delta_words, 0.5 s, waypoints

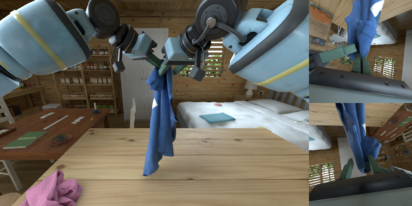R 49 20 411, -33 53 78, -92 0 -39, 45. L 20 2 433, 71 50 50, -57 0 82, 4. Base. Head 0 18. Camera 1327, 0 31 95, 100 0 0

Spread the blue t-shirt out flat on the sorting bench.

R left 1 away 2 tipaway 0 close 40 L right 0 tipaway 0 close 3 B500500500
